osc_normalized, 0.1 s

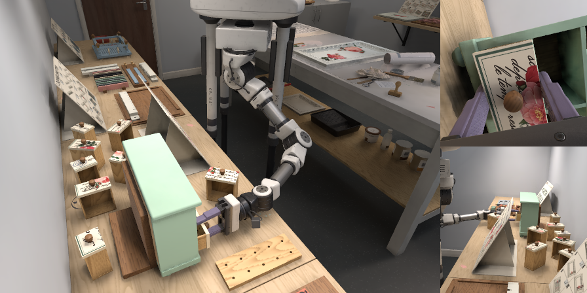R 868 16 70, 73 -68 0, 0 0 100, 57. Base. Camera 1406 208 718, -81 -20 -55, -24 97 0

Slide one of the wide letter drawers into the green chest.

[0.000, 0.000, 0.000, 0.000, 0.000, 0.000, -0.30, 0.000, 0.000, 0.000]
